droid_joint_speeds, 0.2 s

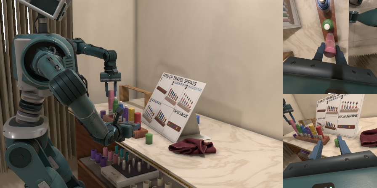R joints 67 77 -124 120 -113 -39 -15, 372 -185 111, 64 77 -8, 77 -64 1, 45. L joints 100 70 -107 130 88 -82 146, 344 267 154, 1 -1 -100, -100 6 -1, 31. Torso joints 409. Base. Camera 139 -1430 497, 21 96 -20, 98 -22 0

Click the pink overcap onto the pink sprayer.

[0.00, 0.00, 0.00, 0.00, 0.00, 0.00, 0.00, 0.59, -0.11, -0.04, -0.05, -0.05, -0.10, 0.09, 0.00, 0.59, 0.000, 0.000, 0.000, 0.00]
